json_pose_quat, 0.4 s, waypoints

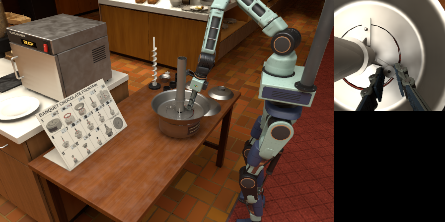R 435 63 137, 22 -1 -98, -2 -100 0, 24. Base. Camera 151 1313 923, 27 -80 -54, -95 -33 1
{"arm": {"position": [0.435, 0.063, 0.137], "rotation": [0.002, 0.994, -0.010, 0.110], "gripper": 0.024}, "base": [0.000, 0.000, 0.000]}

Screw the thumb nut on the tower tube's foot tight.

{"arm": {"position": [0.436, 0.061, 0.137], "rotation": [0.003, 0.994, -0.014, 0.110], "gripper": 0.039}}
